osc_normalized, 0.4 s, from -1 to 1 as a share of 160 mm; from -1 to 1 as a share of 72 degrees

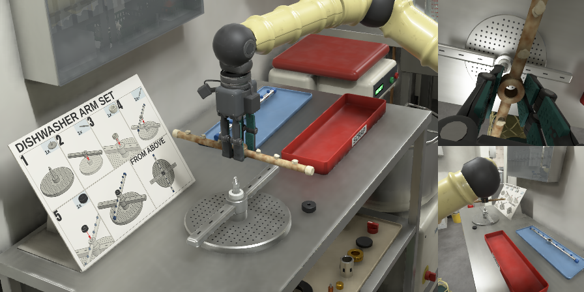R 647 173 186, 0 0 -100, -6 -100 0, 32. Camera -94 1357 906, 49 -74 -46, -85 -53 -6

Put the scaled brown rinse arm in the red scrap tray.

[-0.025, -0.532, -0.033, -0.001, 0.001, -0.210, 1.00]
